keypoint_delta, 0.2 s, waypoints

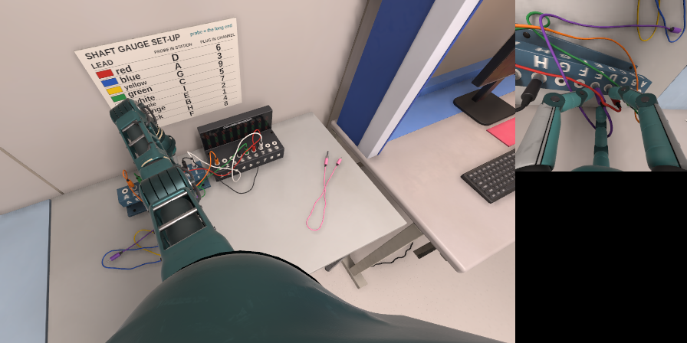R -331 655 446, -33 94 -9, -91 -34 -24, 27, tips 0 -22 153, 19 11 153, -19 11 153. Base. Camera 1646, 0 83 56, 100 0 0

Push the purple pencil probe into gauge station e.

R508467501503501502495498499t500500500i500500500m499501500 B500500500
